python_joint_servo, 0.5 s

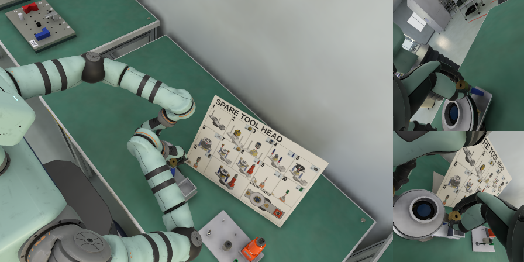R joints 46 23 -56 113 71 -146 149, 424 -63 135, 0 0 -100, 92 -40 0, 19, tips 13 22 105, 21 54 105, 5 54 105. L joints 78 20 -79 64 155 -138 -91, 423 62 135, 0 0 -100, 91 -42 0, 20, tips 13 -22 105, 20 -55 105, 6 -54 106. Torso joints 320. Base. Camera 88 -429 1080, 42 36 -83, 75 -65 10
right.servo_j([0.795, 0.410, -0.983, 1.964, 1.233, -2.556, 2.600])
right.gripper.move(0.019)
right.move_thumb(0.013, 0.022, 0.105)
right.move_index(0.021, 0.054, 0.105)
right.move_middle(0.005, 0.054, 0.105)
left.servo_j([1.361, 0.343, -1.373, 1.124, 2.697, -2.412, -1.584])
left.gripper.move(0.020)
left.move_thumb(0.013, -0.022, 0.105)
left.move_index(0.020, -0.055, 0.105)
left.move_middle(0.006, -0.054, 0.106)
torso.move(0.320)
base.move(0.000, 0.000, 0.000)

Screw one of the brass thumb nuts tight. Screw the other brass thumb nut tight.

right.servo_j([0.835, 0.518, -1.042, 2.027, 1.106, -2.256, 2.291])
right.gripper.move(0.022)
right.move_thumb(0.013, 0.020, 0.105)
right.move_index(0.021, 0.056, 0.105)
right.move_middle(0.005, 0.055, 0.105)
left.servo_j([1.337, 0.381, -1.342, 1.124, 2.689, -2.295, -1.487])
left.gripper.move(0.022)
left.move_thumb(0.012, -0.020, 0.105)
left.move_index(0.020, -0.056, 0.105)
left.move_middle(0.006, -0.057, 0.106)
